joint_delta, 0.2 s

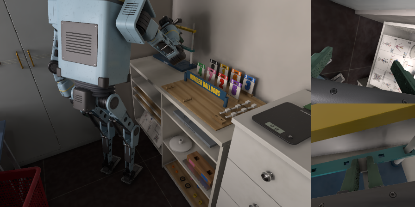R joints 57 23 -34 102 2 -102 57, 597 -268 978, 59 -36 -72, -51 -86 1, 15. L joints 1 26 -48 46 -137 -22 -115, 132 298 441, 55 -22 -80, 66 -48 58, 110. Torso joints 474. Base. Camera -882 -819 1435, 74 39 -55, 45 -89 -3

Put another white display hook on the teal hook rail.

R550434474404476526506485 B500500500
